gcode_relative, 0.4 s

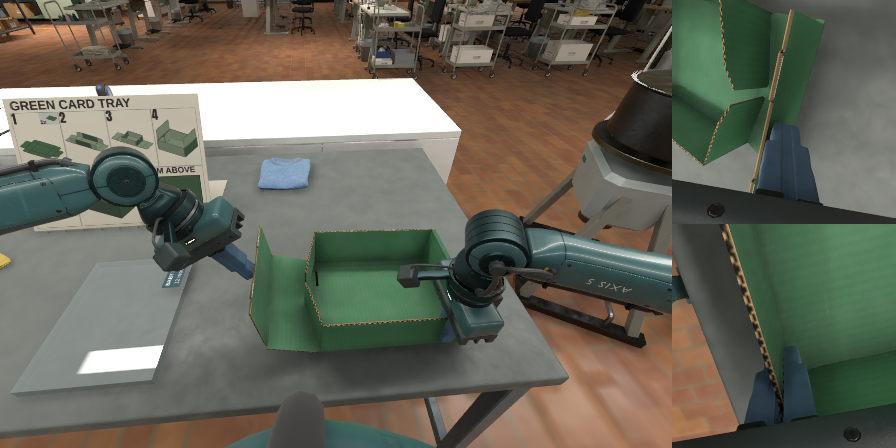R 344 -209 43, 3 2 -100, 100 1 3, 3. L 434 100 128, 1 -50 -87, -1 87 -50, 0. Base. Head -6 41. Camera 113 -8 495, 75 -7 -66, -10 -100 0

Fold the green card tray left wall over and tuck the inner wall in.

T1 G91 G1 X0.0 Y0.0 Z0.0 A0.0 B0.0 C0.0 S0.0
T2 G91 G1 X0.7 Y-27.5 Z15.1 A0.0 B0.0 C0.0 S0.4
